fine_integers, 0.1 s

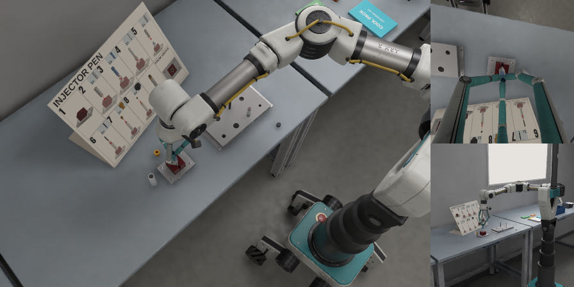R 548 277 115, 3 6 -100, 46 89 7, 9, tips 0 -9 198, 10 6 199, -10 6 199. Base. Camera 160 532 1208, 27 -30 -92, -75 -67 0
54773,27693,11460,7349,30410,1072,893,0,-885,19825,987,635,19898,-1015,643,19909,0,0,0

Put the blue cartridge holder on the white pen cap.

54747,27670,9461,7346,30408,1081,581,0,313,19417,-1210,-381,18991,1175,-289,19002,0,-1,0
